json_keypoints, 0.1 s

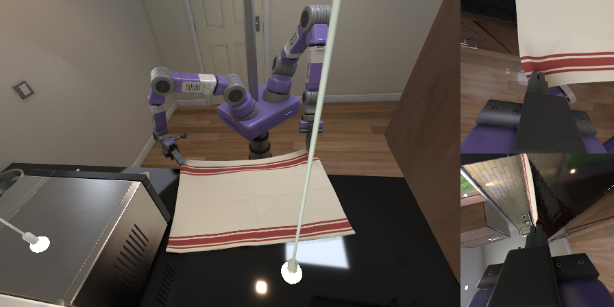R 85 -541 46, 98 0 -21, -21 0 -98, 2. L 410 -46 42, 33 -33 -88, -71 -71 0, 2. Camera 865 -706 754, -64 35 -68, 58 81 -13
{"right": {"points": [-32.2, -541.3, 71.0, 87.5, -541.4, 56.9, 82.9, -541.3, 35.2]}, "left": {"points": [369.6, -5.6, 147.8, 402.0, -53.6, 42.1, 417.6, -37.9, 42.1]}}

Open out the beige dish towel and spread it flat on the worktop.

{"right": {"points": [-49.6, -530.3, 69.9, 70.3, -530.5, 56.8, 65.2, -530.3, 33.0]}, "left": {"points": [369.6, -5.5, 148.0, 401.2, -54.3, 42.4, 418.4, -37.1, 42.4]}}
